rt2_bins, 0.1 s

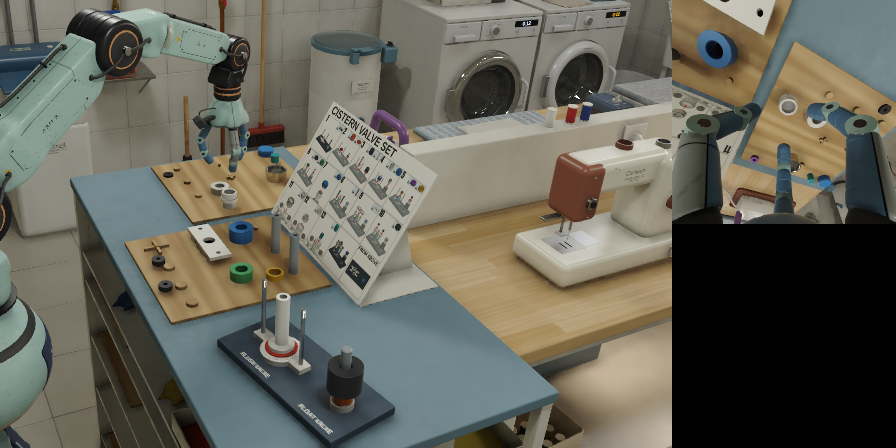R 542 323 139, -1 -1 -100, 1 100 -1, 61, tips 0 -38 146, 33 20 147, -33 19 147. Base. Camera -4 -1266 902, 41 78 -48, 90 -43 6

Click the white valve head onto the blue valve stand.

0 129 132 119 128 128 128 146 128 128 128 128 128 128 128 128 128 128 128 128
